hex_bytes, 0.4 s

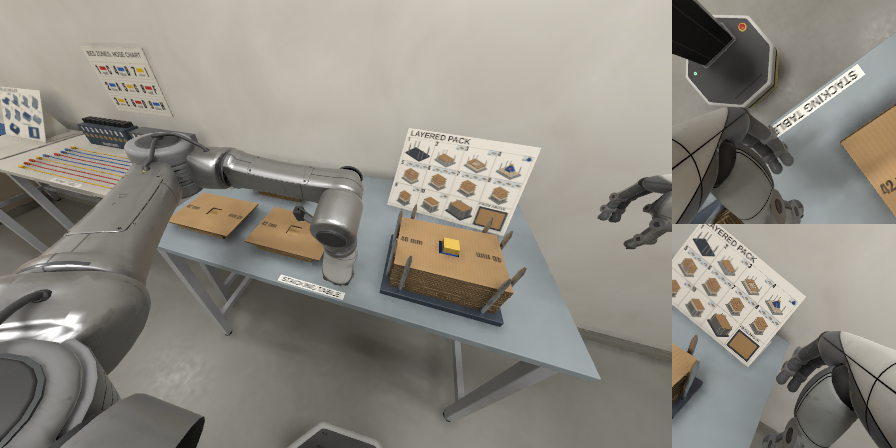R 549 293 318, 1 100 8, 33 -8 94, 56, tips 13 15 134, 26 87 135, 7 87 135, -11 43 71. L 16 450 377, 25 61 76, 19 -80 58, 38, tips 14 -23 134, 25 -78 136, 7 -78 135, -11 -44 71. Base. Head 14 41. Camera 557, 0 66 75, 100 0 0

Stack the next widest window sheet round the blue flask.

800800800800800800752800800800800800800800800800800800800BE9973A2F800800800A1F800800800800800800800800800800800800800800800800800
